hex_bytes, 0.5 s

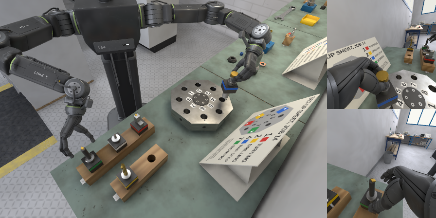R -277 557 285, 39 83 -39, -70 0 -71, 68, tips 13 -1 104, 18 80 105, 3 80 105, -10 80 102, -24 81 89. L 306 493 590, -57 82 -10, -5 9 100, 14, tips 13 -27 104, 17 -56 105, 4 -52 106, -10 -46 102, -23 -49 92. Base. Camera 720, 1 77 64, 100 -1 0

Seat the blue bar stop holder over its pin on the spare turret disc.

7FE80680380080080024E8008008008008008008008008008008008008008008007CA81282A800800800FFF800800800800800800800800800800800800800800800800800800
